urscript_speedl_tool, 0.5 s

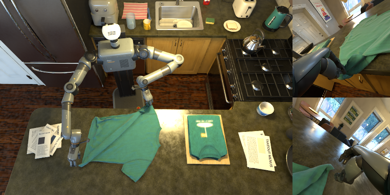R -534 1391 180, -6 95 -31, -20 -32 -93, 40, tips 17 19 123, 26 75 124, 6 75 124, -13 41 67. L -9 1403 659, 2 99 -17, -54 16 83, 0, tips 11 -48 120, 22 -35 118, 6 -64 127, -13 -48 119. Base. Camera 1459, -1 89 46, 100 1 0

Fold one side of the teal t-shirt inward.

speedl(in_tool([-0.009, 0.003, -0.027, 0.01, 0.00, 0.00]), a=5) # right
rq_move(150) # right
set_thumb([0.000, 0.000, 0.000]) # right
set_index([0.000, 0.000, 0.000]) # right
set_middle([0.000, 0.000, 0.000]) # right
set_ring([0.000, 0.000, 0.000]) # right
speedl(in_tool([0.000, 0.000, 0.000, 0.00, 0.00, 0.00]), a=5) # left
rq_move(255) # left
set_thumb([0.000, 0.000, 0.000]) # left
set_index([0.000, 0.000, 0.000]) # left
set_middle([0.000, 0.000, 0.000]) # left
set_ring([0.000, 0.000, 0.000]) # left
set_base([0.000, 0.000, 0.000])
